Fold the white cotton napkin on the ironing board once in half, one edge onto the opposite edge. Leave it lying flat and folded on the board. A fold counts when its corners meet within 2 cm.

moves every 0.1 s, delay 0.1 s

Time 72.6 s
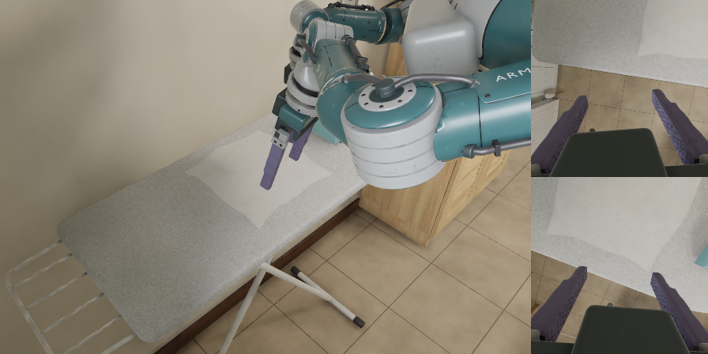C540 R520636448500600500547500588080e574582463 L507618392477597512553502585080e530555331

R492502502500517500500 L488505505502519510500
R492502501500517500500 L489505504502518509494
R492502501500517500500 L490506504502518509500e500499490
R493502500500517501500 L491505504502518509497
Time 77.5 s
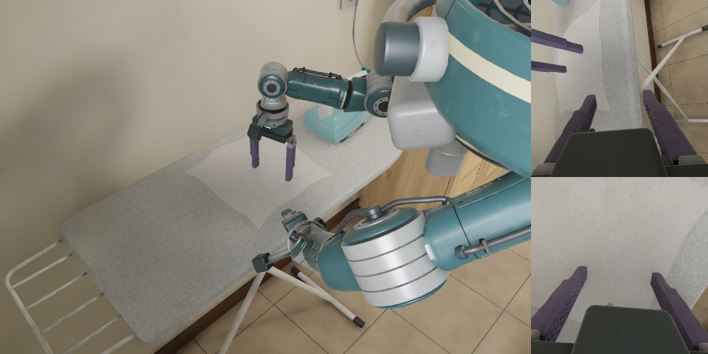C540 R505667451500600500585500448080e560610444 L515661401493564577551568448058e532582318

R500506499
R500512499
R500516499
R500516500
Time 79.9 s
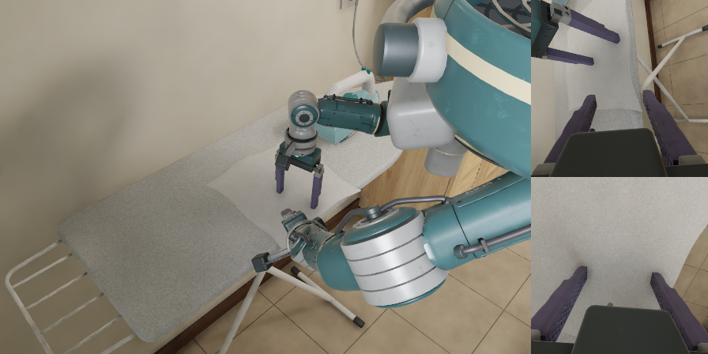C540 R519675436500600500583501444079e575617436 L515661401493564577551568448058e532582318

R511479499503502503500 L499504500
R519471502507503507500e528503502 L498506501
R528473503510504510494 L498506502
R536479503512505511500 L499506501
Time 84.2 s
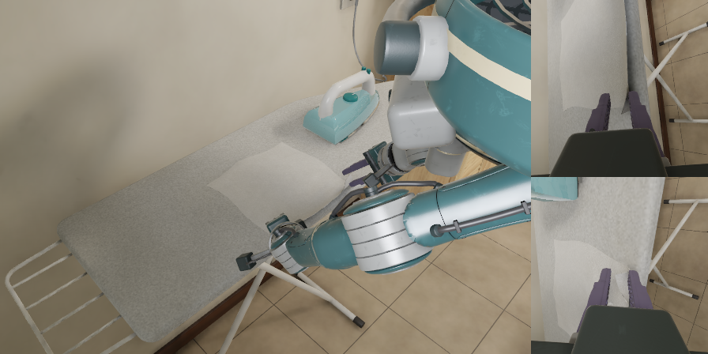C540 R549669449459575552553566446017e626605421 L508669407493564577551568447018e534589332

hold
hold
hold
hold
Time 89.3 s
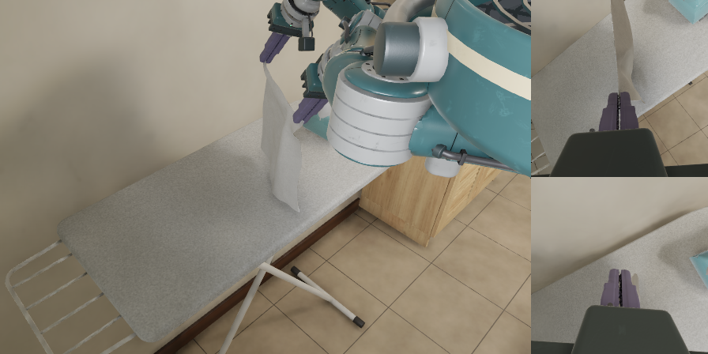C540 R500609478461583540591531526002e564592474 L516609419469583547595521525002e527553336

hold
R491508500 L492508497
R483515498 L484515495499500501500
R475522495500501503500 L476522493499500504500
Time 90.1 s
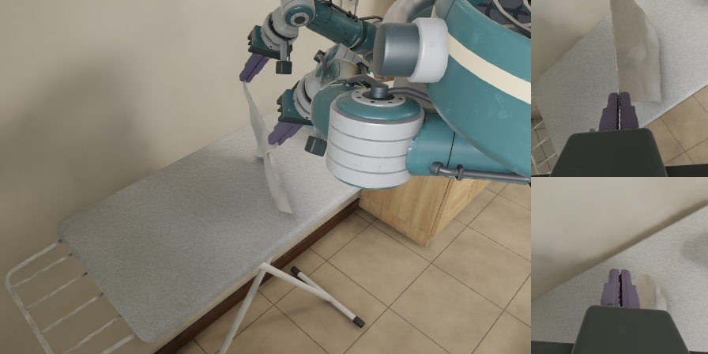C540 R487621474455581538589538524002e561596469 L503621416461581544592530524002e526559335

R468534492497500512500 L467533491496500514500
R468535492497500513500 L468534491495500515500
R469535492497500513500 L469534491496499515500
R468534492497500513500 L469533490496499515500
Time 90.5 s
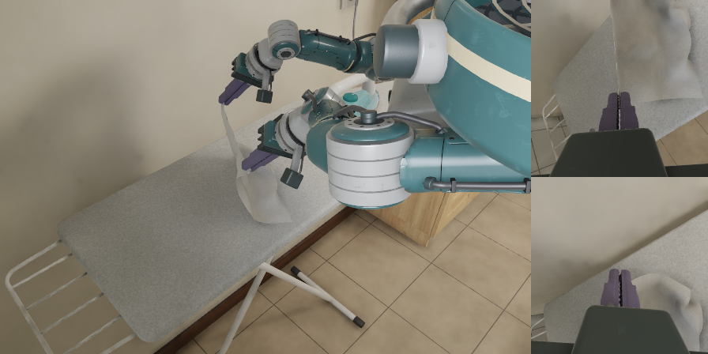C540 R475633471443575534582552523002e561601463 L491634412447575540585548522002e527568336

R467533492497500513500 L468532490496500514500e507524512
R466531492497500512500 L467531490495500514500
R466529492497500511500 L466529490496500513500
R468526492498500509500 L468526490497500510500
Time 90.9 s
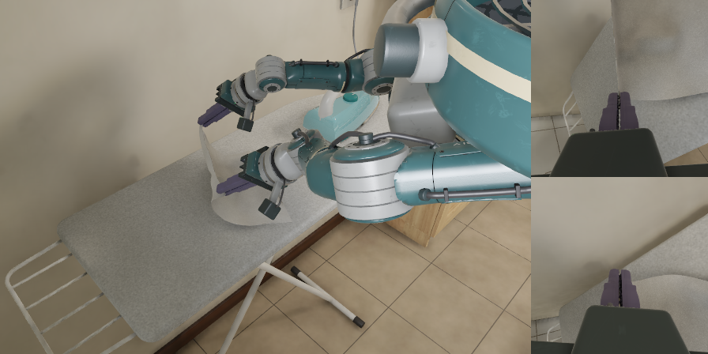C540 R462646468433567531574565519002e558604455 L478646409434566536574564520002e530577340

R472523492499500507500 L471523491497500507500
R478518494 L478518492
R487513496500499502500 L487513495499500502500
R503505500500499500500 L502505499
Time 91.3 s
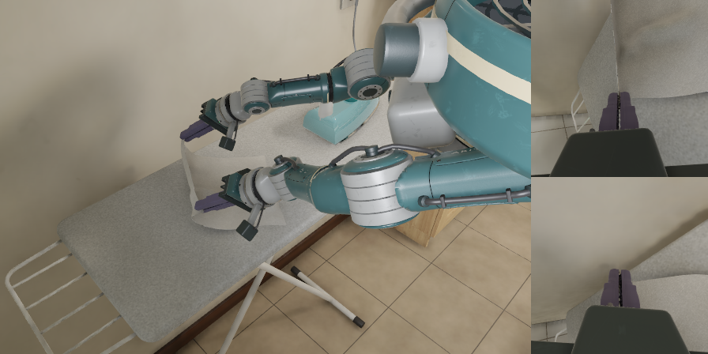C540 R452653465428563529569570518002e549602447 L468653406429561535569570519002e535585346

R518500505499498498500 L518500503499500499500
R531501509497496495500e531511530 L531499506500499496500
R537504510495494492500e533505535 L536503508500499493500
R538510509495493491500 L537509508500499493500
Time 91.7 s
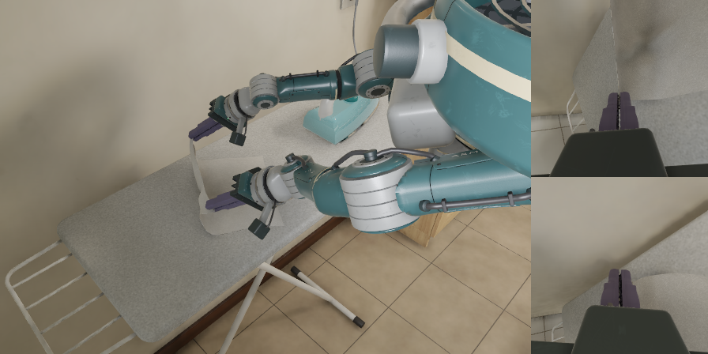C540 R459653467429567524571568519002e555604451 L475654408431563535571568519002e535586345

R534514508495494492500 L533513508500500494500e503503502
R527515507497496494500 L527514506500500495500e504505504
R521513506498498497500 L520512505500500497500e505507504
R512508503 L511507502e503504502
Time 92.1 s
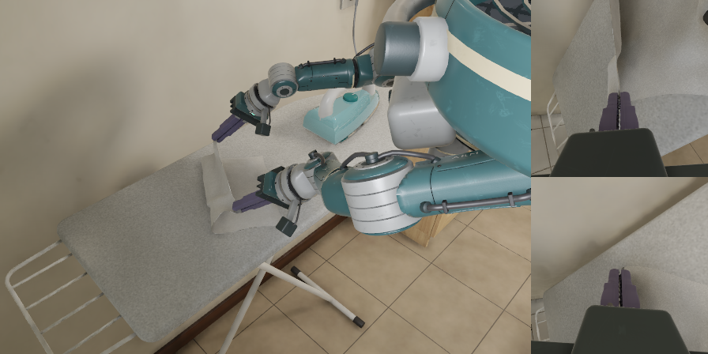C540 R470657470435574516575562520002e564603462 L486657411435568535576562520002e535587345

hold
hold
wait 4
R500503500501500500500
hold
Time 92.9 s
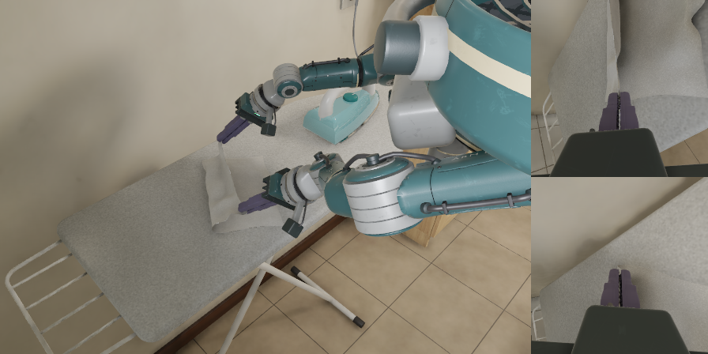C540 R473658471435575514576562520002e567604463 L489659412436568535576562520002e536588345

hold
R501502500500500500500
hold
R505503502 L504502501
R512505504 L510503503
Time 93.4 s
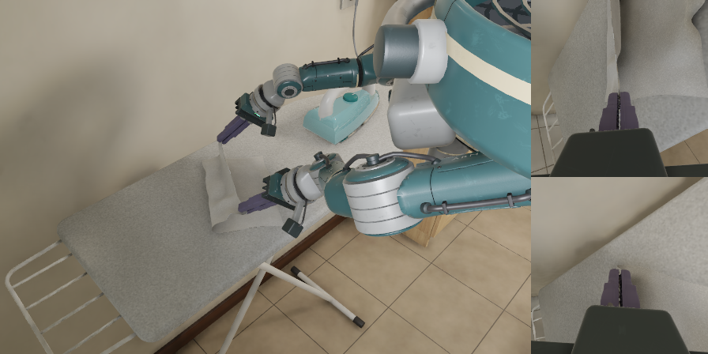C540 R473659471435575514576562521002e567604463 L489659412436568535576562520002e536588345

R520507507500501500500 L516505506500501500500
R524508509500502500500 L518507507
R525511509500503500500 L519509507500502500500
R525513509501503500500 L519511507500503500500
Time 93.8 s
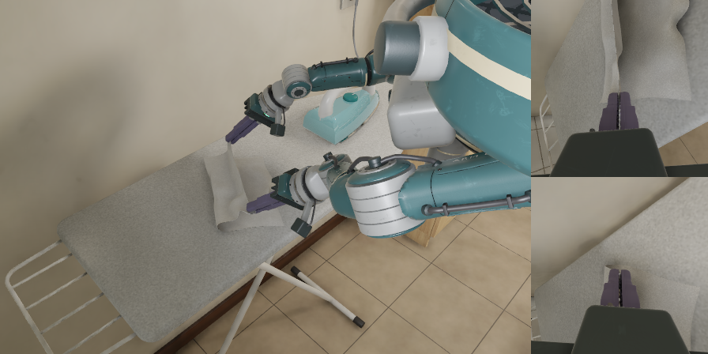C540 R479660473435575515576562520002e573604466 L494661414436568535576562520002e537590346

R523515508501503500500 L518513507500503500500e510513502
R521517508500504500500 L516515506500503500500e512514502
R516516506 L513515504500503500500e511512503
R510514503500502500500 L509513502e509508503
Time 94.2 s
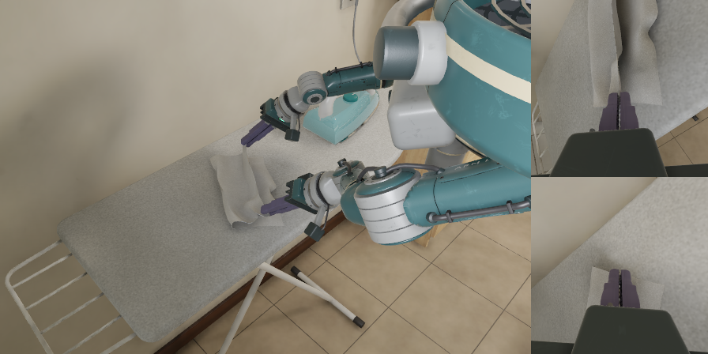C540 R488666477436575518577562517002e580605467 L501666417437568538577562517002e541594348

R505510501 L505509501e505506503
Le502503501
R501502501
R500500501
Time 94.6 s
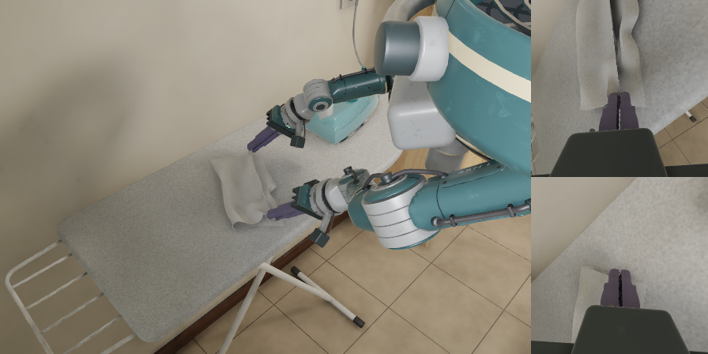C540 R491670477436575518577562516002e582606466 L504670418438568539577562515002e544597349

hold
R500500500500501500517 L500500499499500500516
hold
L500500500
hold
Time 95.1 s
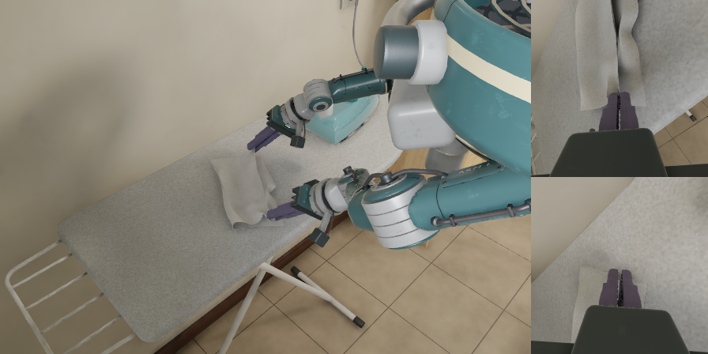C540 R491670477437575519577562515008e582606466 L504670417438568538577562515003e544597349

R500500500
hold
R501500500 L501500499
R505500498 L505500497
R511500497 L509500494
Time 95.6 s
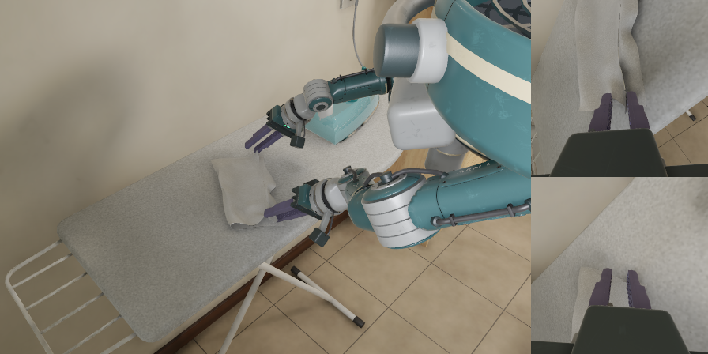C540 R491670477437575519577562515019e582606465 L504670417438568538577562515018e544597349

R516499495 L514499491
R520497494 L517497489
R523491493 L520491487
R523484493500500500540e525491509 L520484487500500500540
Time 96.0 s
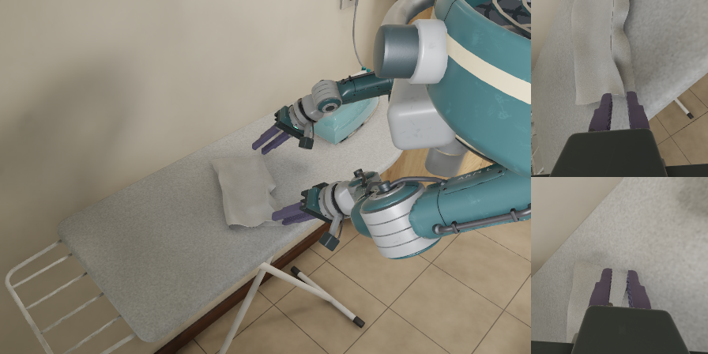C540 R497669476437575519577562515019e588607466 L509669414438568538577562515018e543598345

R518475495500500500540 L516475490500500500540
R512470496500500500540 L511470494500500500540
R507470498500500500540 L506470496500500500540
R504475499500500500540 L503475497500500500540e490487496
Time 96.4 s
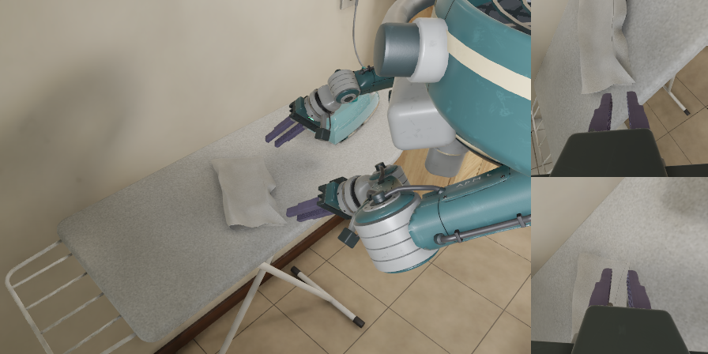C540 R505660473436575519577562515019e596602470 L516660410438568539577562515019e539595339

R501485499500500500540 L501484499500500500540
R500494499500500500540 L500494500500500500540
R500499500500500500535 L500499500500500500534
hold
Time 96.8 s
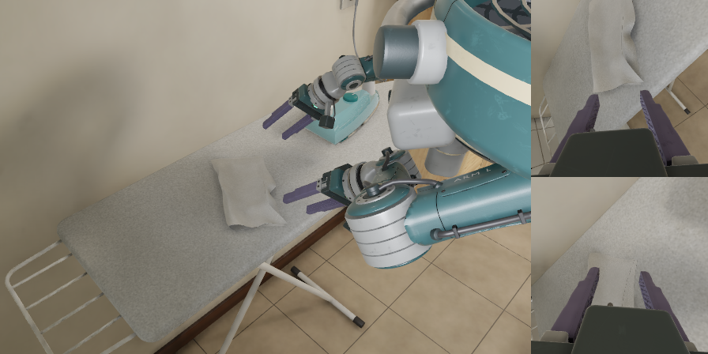C540 R506653473437575519577562515054e598600472 L516653409438569539577562515055e536592337

hold
hold
hold
hold
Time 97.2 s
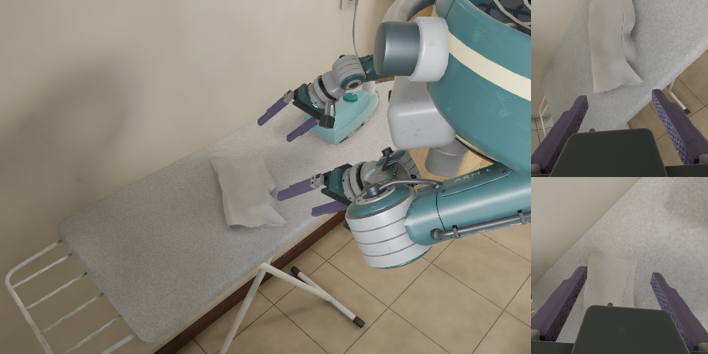C540 R506653473436575519577562515080e598600472 L516653409438568539577562515080e536592337

hold
hold
hold
hold
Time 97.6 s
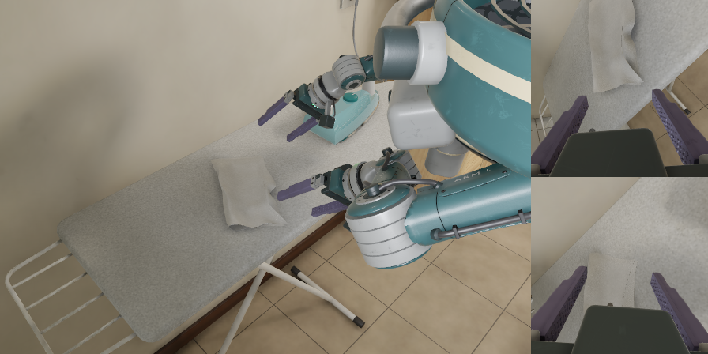C540 R506653473436575519577562515080e598600472 L516653409438568539577562515080e536592337

hold
hold
hold
hold
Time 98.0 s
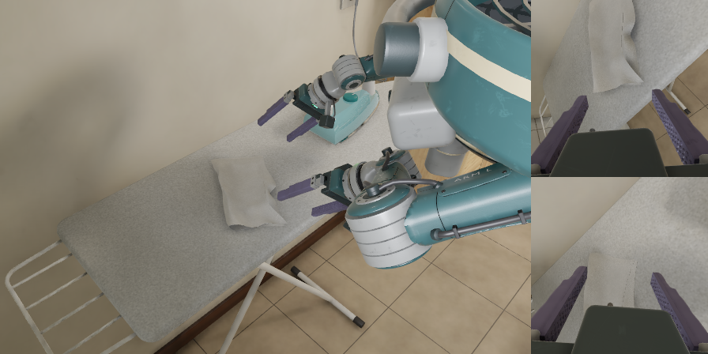C540 R506653473436575519577562515080e598600472 L516653409438568539577562515080e536592337

done
